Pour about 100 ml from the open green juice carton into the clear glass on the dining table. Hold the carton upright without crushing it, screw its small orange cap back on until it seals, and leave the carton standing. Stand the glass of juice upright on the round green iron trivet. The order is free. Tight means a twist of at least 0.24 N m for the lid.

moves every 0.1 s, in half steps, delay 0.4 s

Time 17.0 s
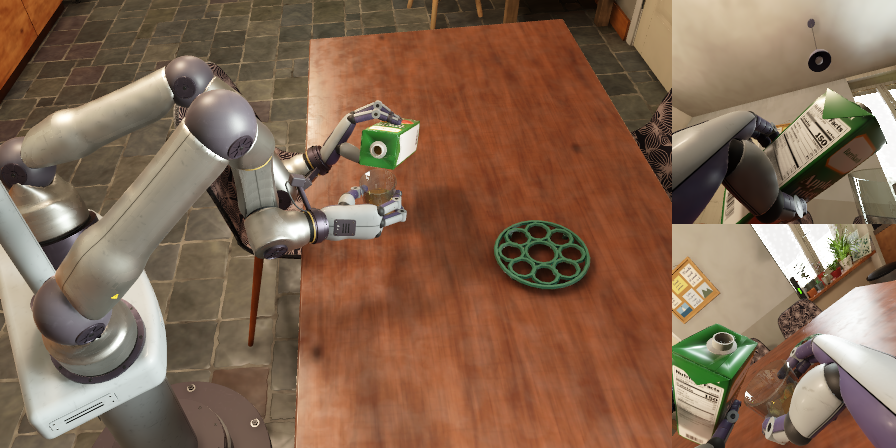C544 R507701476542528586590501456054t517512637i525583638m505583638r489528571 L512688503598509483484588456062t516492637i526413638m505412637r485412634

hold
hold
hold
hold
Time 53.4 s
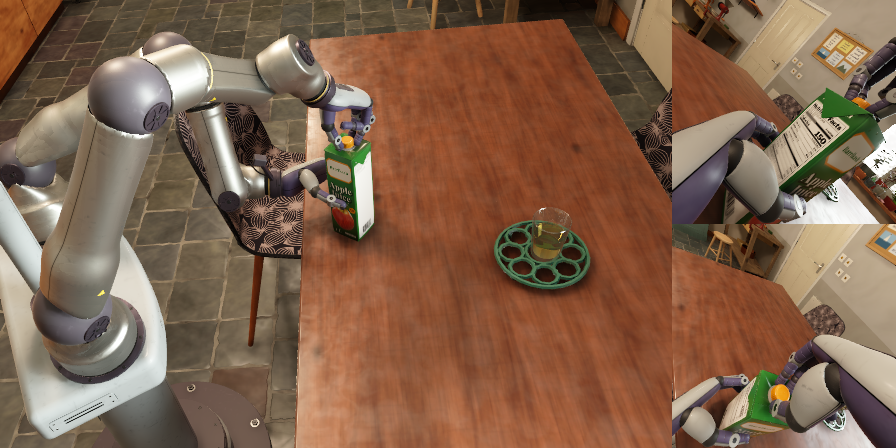C544 R491679490499600500582501558017t517534636i524569637m506567637r489528571 L490710491581517444443501418062t516491637i526412638m506412637r485412634

R500500500498540499500 Lr502506499
R500500500497540501500 Lr502506499
R502500501499538502500 Lr502506499
R503500499499538502500 Lr502506499
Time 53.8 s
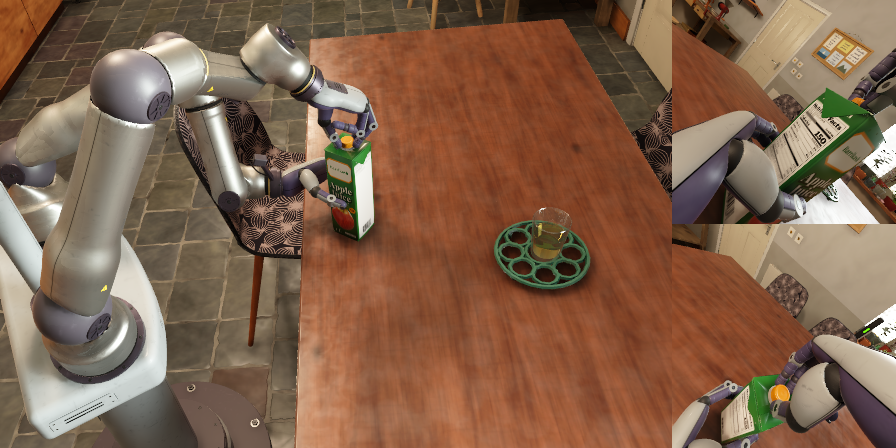C544 R491679490499600501598500520017t516534636i524569637m505567637r489528570 L490710491581517444443501418062t516491637i526412638m505412637r485412634

R501502498500538500500t511538482 Lr502506499
R500502500500538500500 Lr502506499
R501502498499530502500t514538483m500480490 Lr502506499
R501502498497520501500 Lr502506499
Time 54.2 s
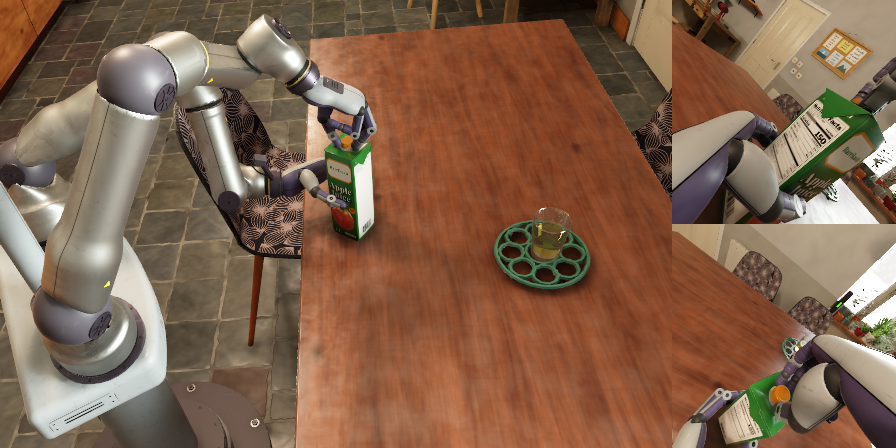C544 R491679490500600501600500492017t511534636i524568637m505567637r489528570 L490710491581517444443501418062t516491637i526412638m506412637r485412634

R501500498499516502500t516539482 Lr502506499
R500500500499514502500 Lr502506499
R500500500499514502500t517539482 Lr502506499
R500500500500500500500 L500496500500500500500r502506499
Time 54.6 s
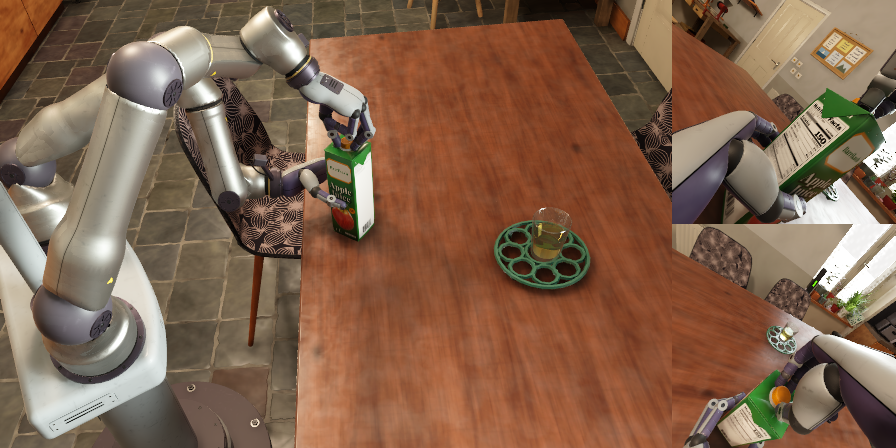C544 R492679490500600501595500467016t509534635i524567637m505567637r489528570 L490710490581517443442501418062t516491637i526412638m505412637r485412634

Rt518539481 Lr502506499
Lr502506499
Rt518539481 Lr502506499
Lt501462493r502506499
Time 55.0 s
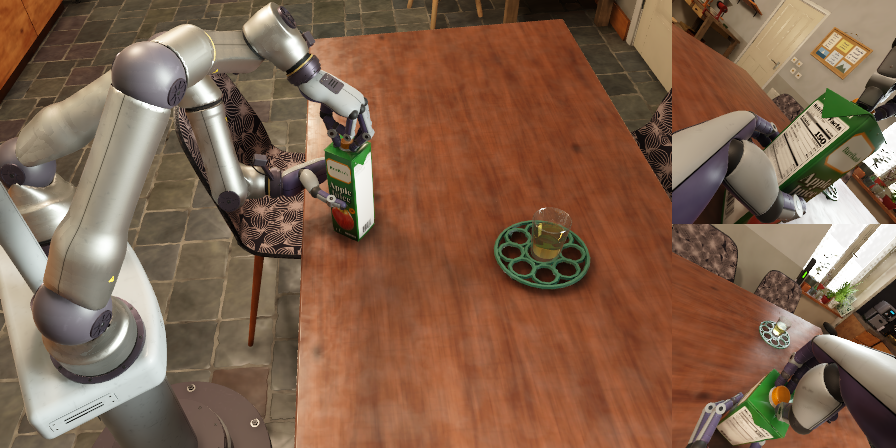C544 R492679490500600501591500458016t509534635i524567637m506567637r489528570 L490710490581517443442501418062t516491637i526412638m505412637r485412634

Lr502506499
R500500500502506501500t519540481 Lr502506499
R500500500501514503500 Lr502506499
R500500500501514503500 Lr502506499
